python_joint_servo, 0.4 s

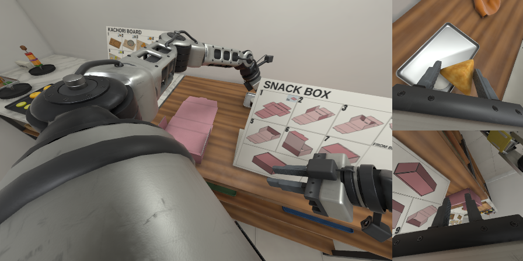R joints 92 30 -101 116 108 -42 -33, 319 58 968, -20 64 -74, -96 -29 0, 30. L joints 86 49 -102 59 -55 40 -38, 651 327 926, 55 -40 -74, -53 -85 7, 65. Torso joints 417. Base. Head 56 49. Camera 84 65 1287, 37 54 -76, 83 -56 0
right.servo_j([1.599, 0.530, -1.767, 2.017, 1.893, -0.737, -0.574])
right.gripper.move(0.030)
left.servo_j([1.495, 0.858, -1.784, 1.021, -0.960, 0.695, -0.666])
left.gripper.move(0.065)
torso.move(0.417)
base.move(0.000, 0.000, 0.000)
head.move(0.977, 0.859)

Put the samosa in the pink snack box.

right.servo_j([1.599, 0.530, -1.767, 2.017, 1.892, -0.737, -0.573])
left.servo_j([1.371, 1.270, -1.627, 1.454, -0.795, 0.793, -0.999])
left.gripper.move(0.063)
